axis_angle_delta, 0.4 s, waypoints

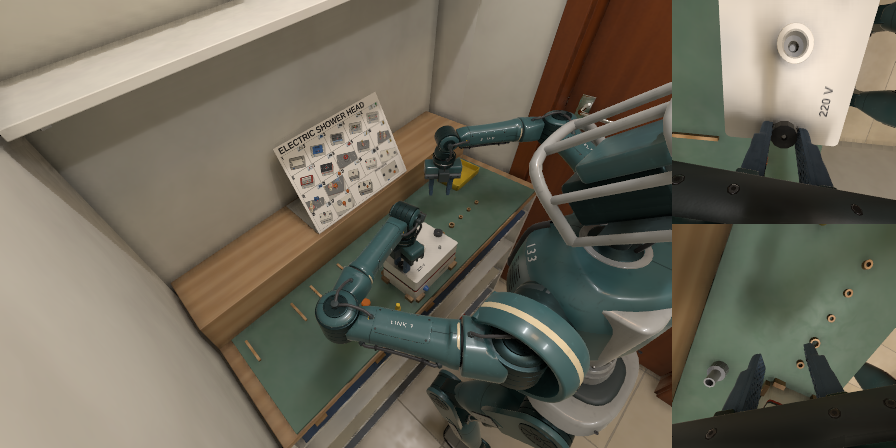R 498 -214 144, 0 0 -100, -75 -66 0, 45. L 397 96 131, 0 1 -100, -99 12 0, 27. Base. Camera 48 534 936, 56 -38 -74, -66 -74 -13

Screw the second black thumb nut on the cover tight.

right position: 0.0 0.0 0.0
left position: 0.0 0.0 0.0; rotation: 0.00 0.01 -1.00 51.5; gripper: 1.9
base: 0.0 0.0 0.0
